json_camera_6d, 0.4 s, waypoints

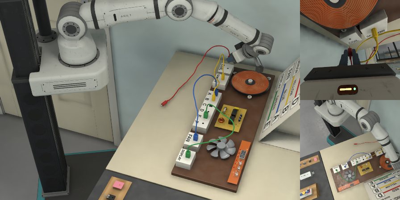R 346 -176 2130, -41 18 89, -78 43 -44, 13. Base. Camera 1399, -4 -75 -66
{"arm": {"position": [0.346, -0.176, 2.130], "rotation": [0.468, 0.883, 0.035, -0.784, 0.433, -0.445], "gripper": 0.013}, "base": [0.000, 0.000, 0.000]}

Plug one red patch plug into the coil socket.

{"arm": {"position": [0.345, -0.169, 2.136], "rotation": [0.470, 0.882, 0.031, -0.784, 0.433, -0.445], "gripper": 0.000}, "base": [0.000, 0.000, 0.000]}
